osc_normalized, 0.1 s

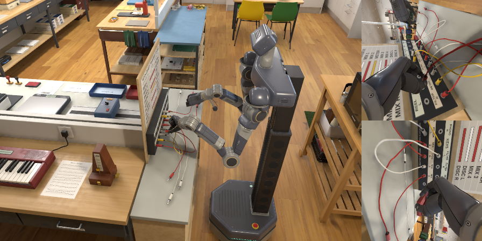R 435 -193 137, 35 -61 -71, 87 49 1, 13, tips 15 27 124, 15 66 125, 6 44 74, -10 40 66, -21 39 59. L 528 141 178, 71 0 -71, 1 100 0, 1, tips 16 -36 123, 16 -58 125, 7 -45 62, -10 -43 56, -22 -41 51. Base. Camera 316 1390 1222, 9 -79 -61, -99 -11 -1

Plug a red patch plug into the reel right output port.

[-0.025, -0.139, -0.034, -0.007, -0.001, -0.100, 0.74, 0.000, 0.000, 0.000, 0.000, 0.000, 0.000, 0.000, 0.000, 0.000, 0.000, 0.000, 0.000, 0.000, 0.000, 0.000, 0.011, -0.001, -0.006, 0.004, 0.007, -0.010, 1.00, 0.000, 0.000, 0.000, 0.000, 0.000, 0.000, 0.000, 0.000, 0.000, 0.000, 0.000, 0.000, 0.000, 0.000, 0.000, 0.000, 0.000, 0.000]
